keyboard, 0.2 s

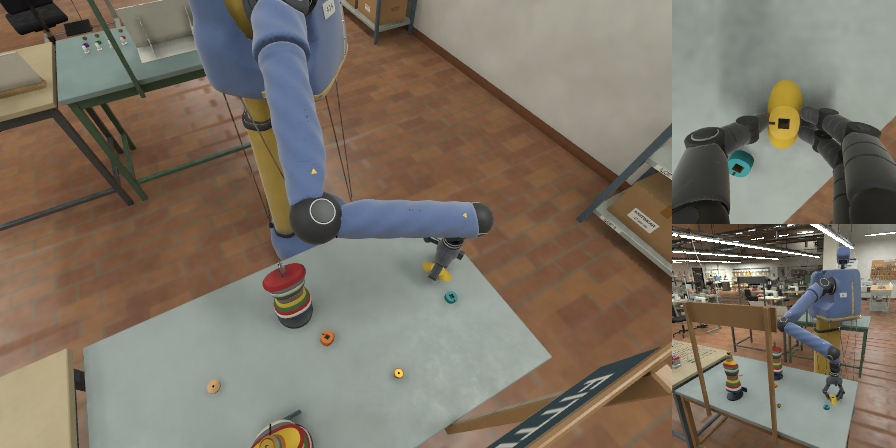R 349 1052 539, 0 100 0, 57 0 82, 38, tips 0 -31 176, 15 30 177, -15 30 178. Base. Camera 1076, -1 82 57, 100 1 0

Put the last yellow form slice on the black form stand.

> d12 w17 e4 x15 index 0 -1 1
